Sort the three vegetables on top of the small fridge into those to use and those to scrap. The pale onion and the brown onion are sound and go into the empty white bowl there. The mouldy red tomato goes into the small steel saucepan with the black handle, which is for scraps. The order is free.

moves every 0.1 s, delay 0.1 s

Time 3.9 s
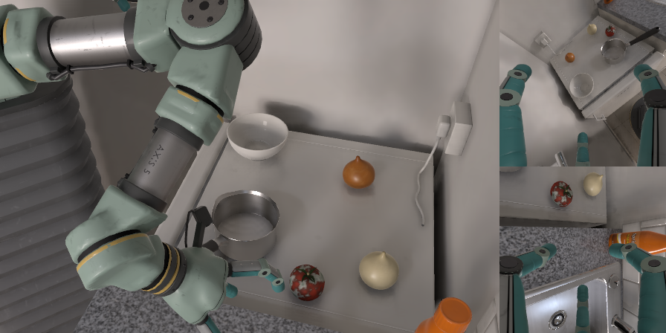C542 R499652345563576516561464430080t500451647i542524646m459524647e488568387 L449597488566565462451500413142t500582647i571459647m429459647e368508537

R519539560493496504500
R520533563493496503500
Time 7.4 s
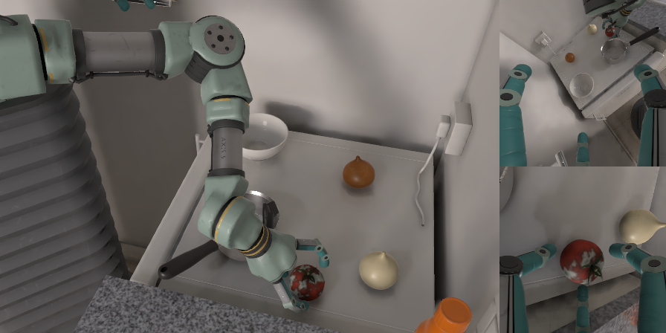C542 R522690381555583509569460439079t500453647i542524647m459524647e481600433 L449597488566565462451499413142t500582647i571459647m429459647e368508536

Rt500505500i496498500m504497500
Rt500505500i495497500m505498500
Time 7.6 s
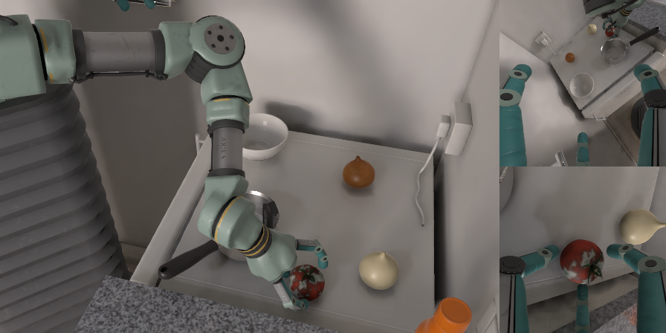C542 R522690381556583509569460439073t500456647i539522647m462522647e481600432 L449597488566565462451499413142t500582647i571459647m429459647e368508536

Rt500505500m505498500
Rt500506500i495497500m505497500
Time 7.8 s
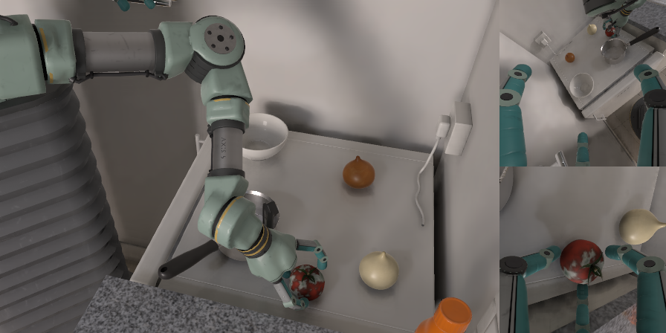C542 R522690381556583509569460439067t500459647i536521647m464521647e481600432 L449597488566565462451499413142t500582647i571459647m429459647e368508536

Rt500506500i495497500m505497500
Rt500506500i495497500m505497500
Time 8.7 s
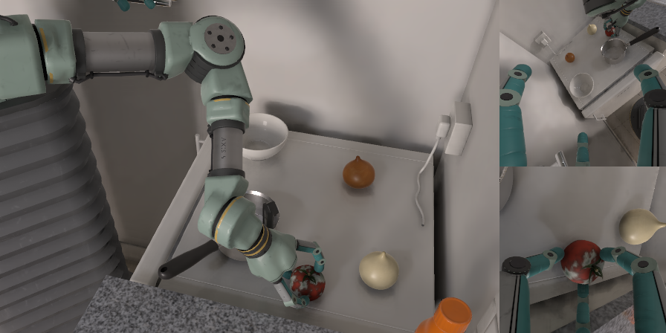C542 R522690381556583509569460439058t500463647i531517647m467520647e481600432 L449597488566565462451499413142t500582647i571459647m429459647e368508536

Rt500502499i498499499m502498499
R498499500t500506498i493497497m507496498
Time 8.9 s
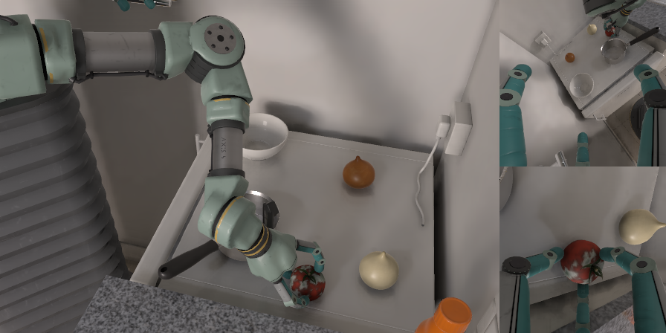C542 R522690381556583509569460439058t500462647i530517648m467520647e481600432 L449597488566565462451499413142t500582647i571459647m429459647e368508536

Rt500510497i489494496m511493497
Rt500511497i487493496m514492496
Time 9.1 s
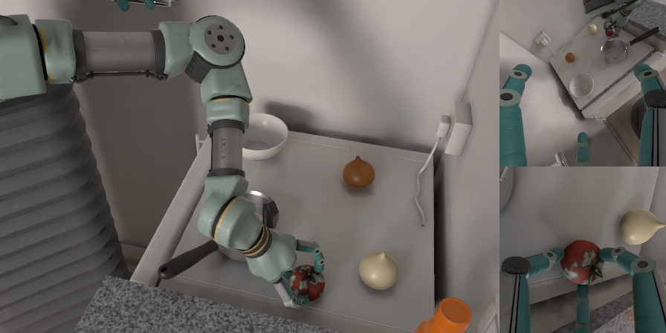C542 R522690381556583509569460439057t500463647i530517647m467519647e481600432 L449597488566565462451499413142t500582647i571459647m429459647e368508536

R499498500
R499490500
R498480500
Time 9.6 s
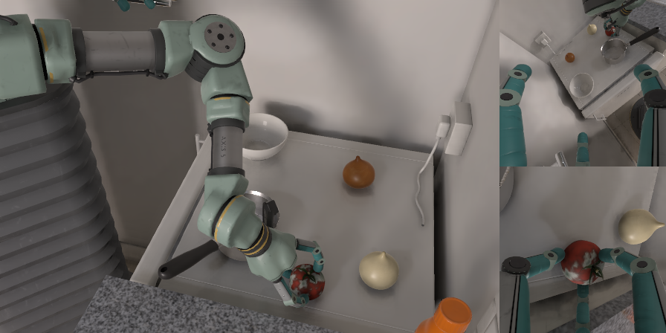C542 R522688381555583509569460439055t500464646i529517646m468519647e481599433 L449597488566565462451499413142t500582647i571459647m429459647e368508536

R486446513505503506500
R477445523507504509500
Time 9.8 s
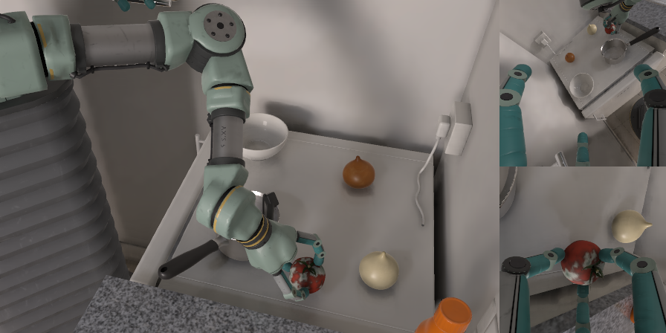C542 R521682382555583509569461439055t500464646i529517646m468519647e482593434 L449597488566565462451499413142t500582647i571459647m429459647e368508536

R466452533510505511500
R460459541511506513500e484443520
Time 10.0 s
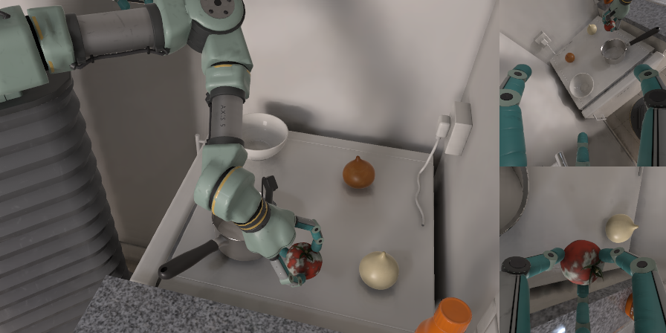C542 R519674384552585511569466436055t500464646i529517646m468519647e481584435 L449597488566565462451499413142t500582647i571459647m429459647e368508536

R455470546512506514500e481450522
R453478549512506514500e479459523
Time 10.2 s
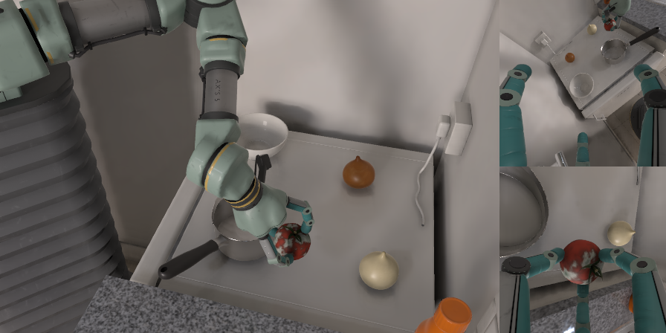C542 R513667390547587514569474432055t500464646i529517646m468519647e479575439 L449597488566565462451499413142t500582647i571459647m429459647e368508536

R454488548511505513500e479472524
R457496545510504511500e481483523
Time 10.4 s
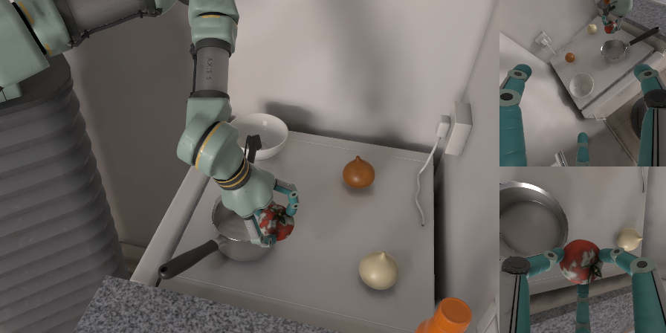C542 R506664398541589518568483429054t500464646i529517646m468519647e476568442 L449597488566565462451499413142t500582647i571459647m429459647e368508536

R464504538508503509500
R472509529506503506500
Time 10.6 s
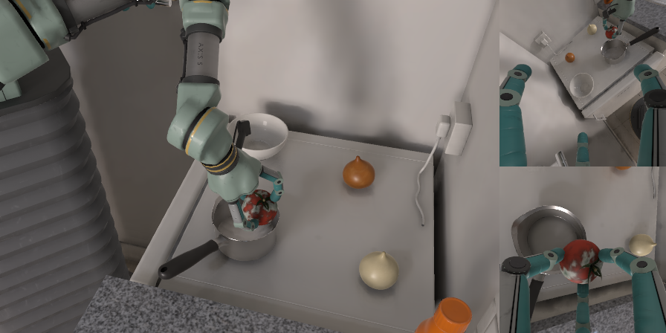C542 R499663405536591522567492426054t500464646i529517646m468519647e473564446 L449597488566565462451499413142t500582647i571459647m429459647e368508536

R482508519504502504500
hold
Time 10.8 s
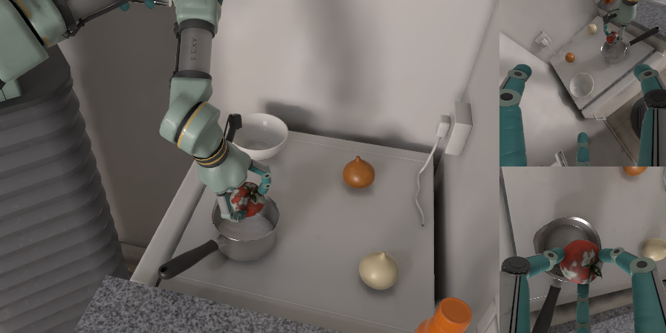C542 R494664411532591525566497425054t500464646i529517646m468519647e471564449 L449597488566565462451499413142t500582647i571459647m429459647e368508536

hold
hold
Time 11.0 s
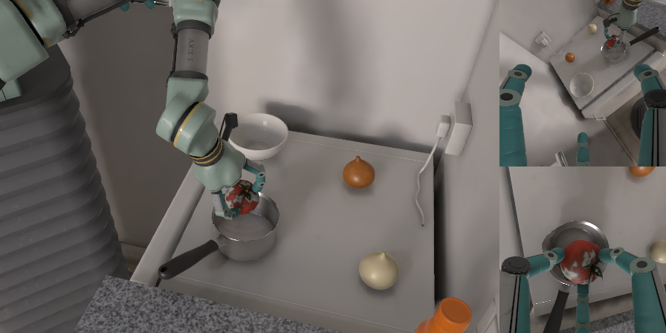C542 R492665413531591526565499424054t500464646i529517646m468519647e470565450 L449597489566565462451499413142t500582647i571459647m429459647e368508536

hold
R501509502497500504500
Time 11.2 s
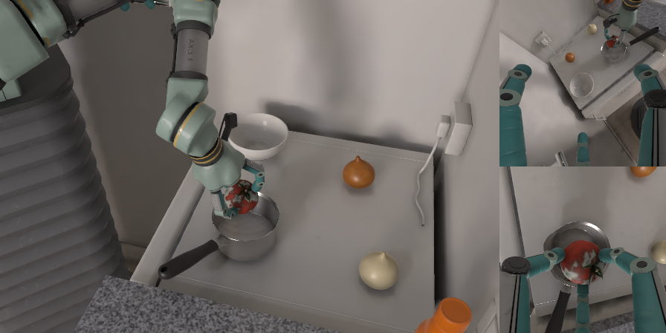C542 R492665414531591526565500424054t500464646i529517646m468519647e470565450 L449597488566565462451499413142t500582647i571459647m429459647e368508536

R504519505494500508500
R507528508489500513500
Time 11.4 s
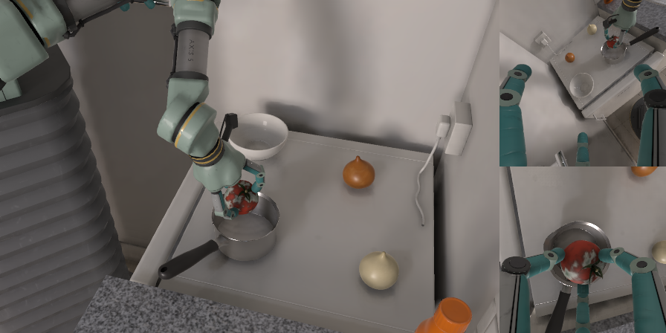C542 R492666414530592526565500424054t500464646i529517646m468519647e470565450 L449597488566565462451499413142t500582647i571459647m429459647e368508536

R510532509487500515500e486524522
R509535508488500512500e490529516
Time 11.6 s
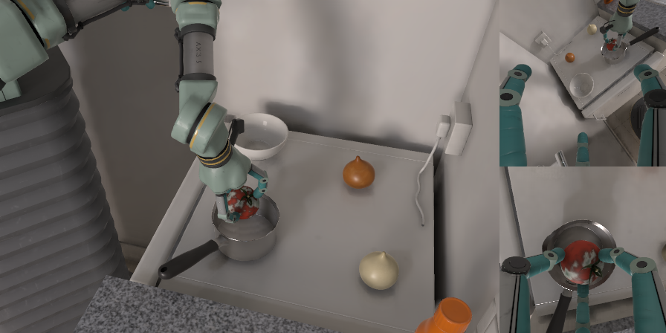C542 R493671415523595521565501424054t500464646i529517646m468519647e468569454 L449597488566565462451499413142t500582647i571459647m429459647e368508536

R507538505491500508500e496531509
R504535503e499531505
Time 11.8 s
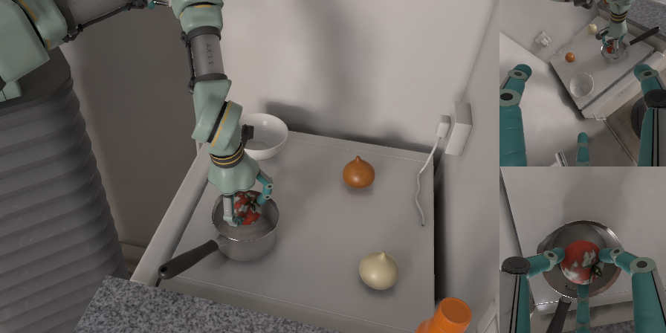C542 R495677416515598514565500424054t500464646i529517646m469519647e466572457 L449597489566565462451499413142t500582647i571459647m429459647e368508536

R502527501
R500516500
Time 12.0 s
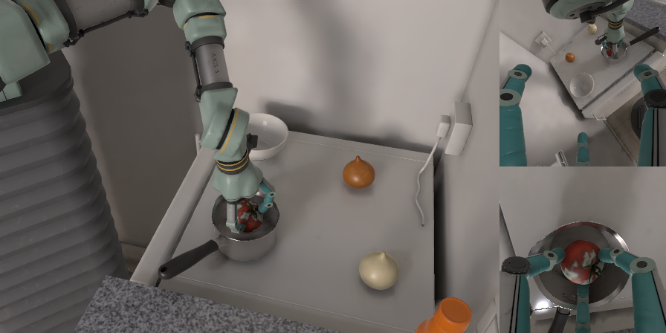C542 R496683417513598511565500424054t500464646i529517646m469519647e466577458 L449597489566565462451499413142t500582647i571459647m429459647e368508536

R499507500
hold
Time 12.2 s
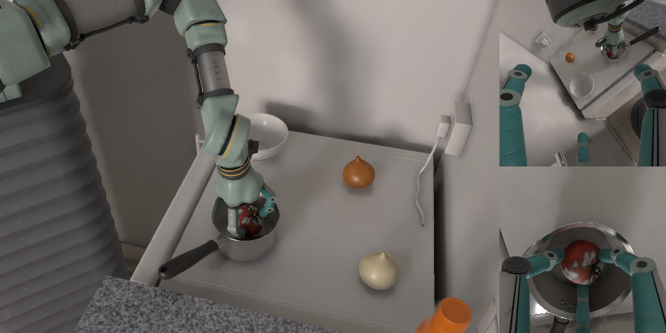C542 R496686417513599511565500424054t500464646i529517646m469519647e466581458 L449597488566565462451499413142t500582647i571459647m429459647e368508536

hold
hold
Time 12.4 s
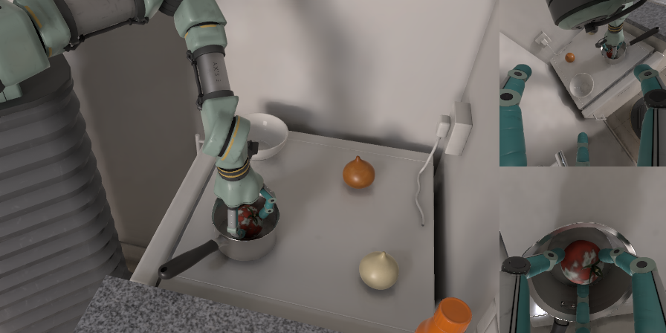C542 R496686417513598511565500424054t500464646i529517646m469519647e466581458 L449597488566565462451499413142t500582647i571459647m429459647e367508536

hold
Rt500508498i490494497m511493497
R499497499t500503499i497498498m505497498
Rt500497500i504502500m498500500
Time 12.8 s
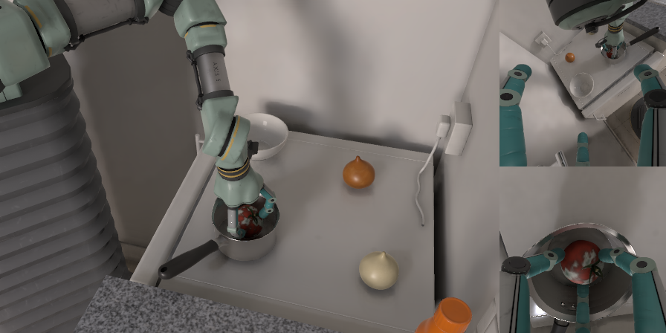C542 R496686417513598511565500424054t500464646i529516647m468519647e466582458 L449597488566565462451499413142t500582647i571459647m429459647e368508536

R499495499t500496500i506504500m496502500
R499495499t500496500i507505500
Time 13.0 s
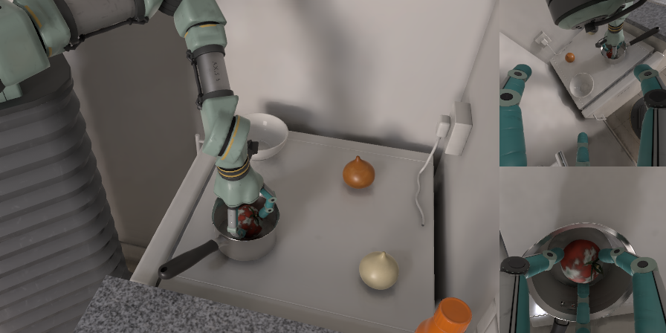C542 R496686417513598511565500424057t500462646i530517646m468519646e466581458 L449597488566565462451499413142t500582647i571459647m429459647e368508536

R499493499i505503500
R498487499i502501500
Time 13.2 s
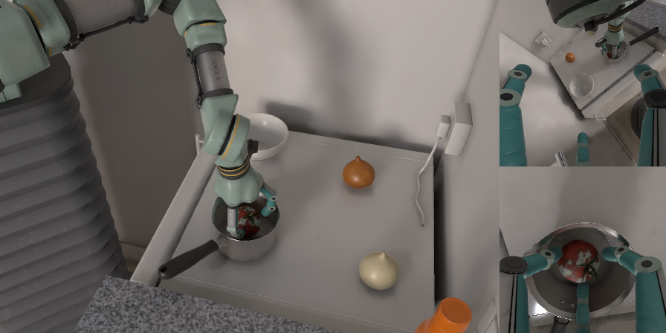C542 R496685417513598511565500424064t500459646i534520646m465520647e466581458 L449597488566565462451499413142t500582647i571459647m429459647e368508536

R498479498
R498465497
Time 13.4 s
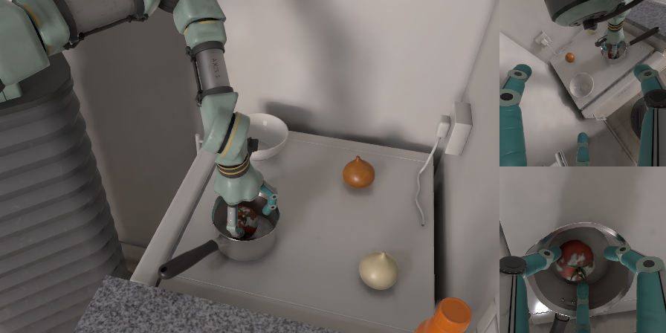C542 R496684417513598511565500424066t500459646i535521646m465521647e466580458 L449597488566565462451499413142t500582647i571459647m429459647e368508536

R502454496
R514448494500497497500e497457495
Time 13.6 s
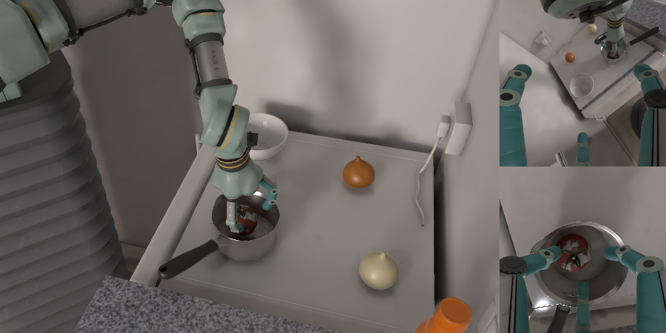C542 R496679416513598511565500424066t500459646i535521646m465521647e465577458 L449597488566565462451499413142t500582647i571459647m429459647e368508536

R525450494500495495500e500460490
R525464494500495495500
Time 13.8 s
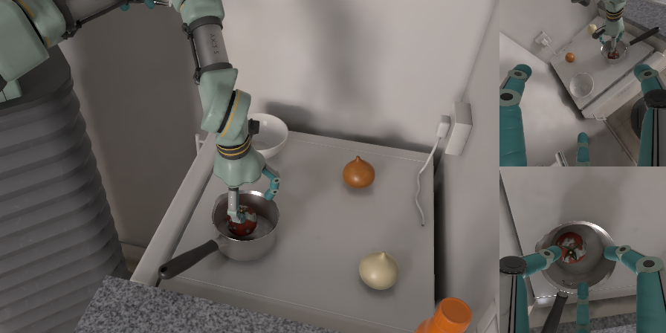C542 R498671416515598511566499425066t500459646i535520646m465521647e465570458 L449597488566565462451499413142t500582647i571459647m429459647e368508536

R517479496
hold
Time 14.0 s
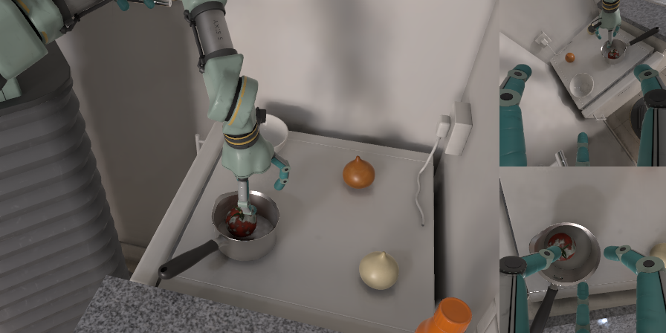C542 R502665415517598512568497427066t500459646i535520646m465521647e465564456 L449597488566565462451499413142t500582647i571459647m429459647e368508536

hold
hold
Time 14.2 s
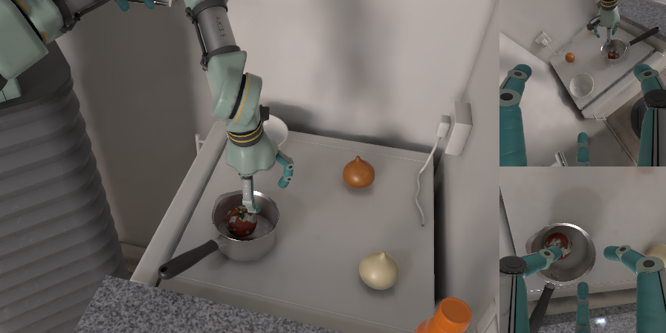C542 R503664415518598512569496428066t500459646i535520646m465521647e465563456 L449597488566565462451499413142t500582647i571459647m429459647e368508536

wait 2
R501499497500500499500
R507501493500501498500
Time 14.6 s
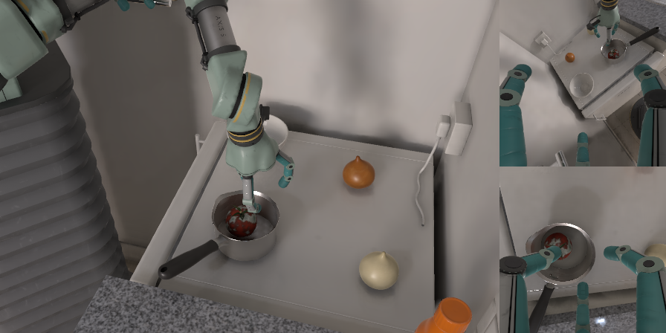C542 R503664415518598512569496428066t500459646i535520646m465521647e465563456 L449597488566565462451499413142t500582647i571459647m429459647e368508536

R517503486500503495500e508518497
R528505477500504493500e513529494
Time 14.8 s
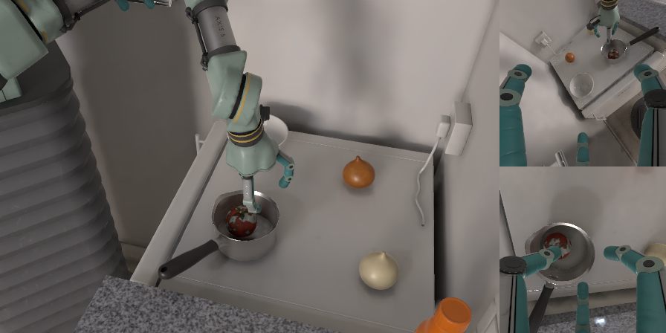C542 R504664414518598512569496428066t500459646i535520646m465521647e465563455 L449597488566565462451499413142t500582647i571459647m429459647e368508536

R539506468500505490500e516541492
R548506460499504487500e520550485
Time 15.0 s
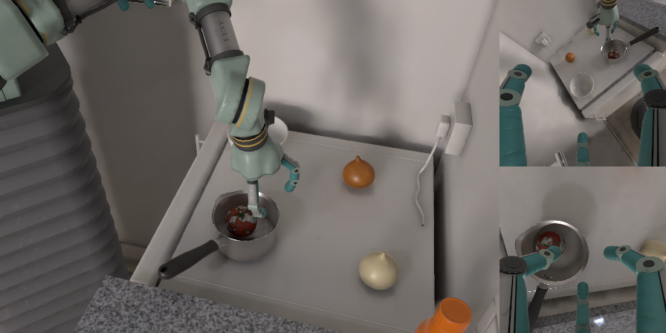C542 R507665412521597511567494426066t500459646i535520646m465521647e467566454 L449597488566565462451499413142t500582647i571459647m429459647e368508536

R554506453498503485500e521558481
R558504449497500483500e519565478
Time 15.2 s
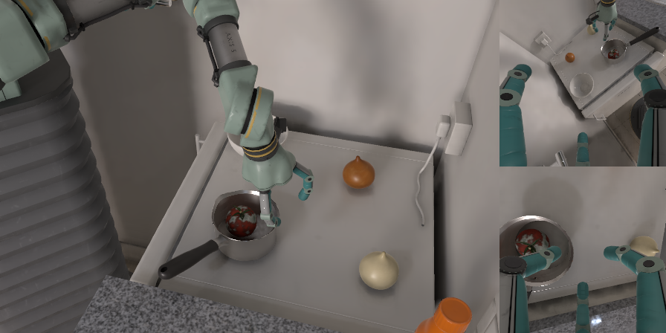C542 R514666406527596510565490424066t500459646i535520646m465521647e470573453 L449597489566565462451499413142t500582647i571459647m429459647e368508536

R558502449496497482500e516572474
R556501453495493482500e512578470
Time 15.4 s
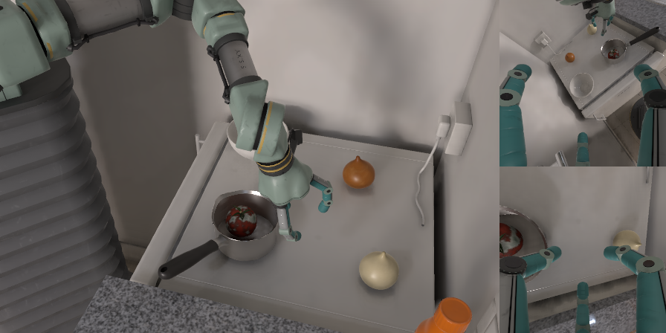C542 R524667398535593509563484424066t500459646i535520646m465521647e473582449 L449597488566565462451499413142t500582647i571459647m429459647e368508536

R552500461495489484500e507578467
R546502470495485486500e502576465
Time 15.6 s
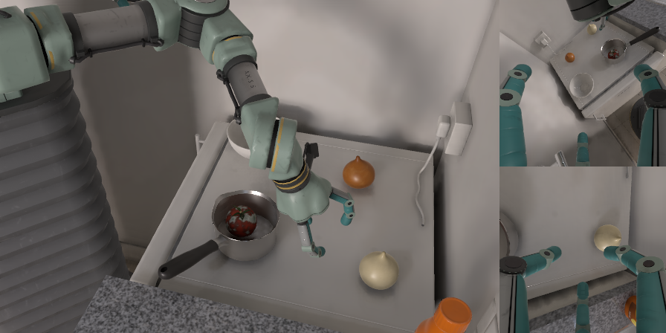C542 R533667390543590507563476426066t500459646i535520646m465521647e476593445 L449597488566565462451499413142t500582647i571459647m429459647e368508536

R537506481495482489500e498572463
R528510490496480492500e494566463
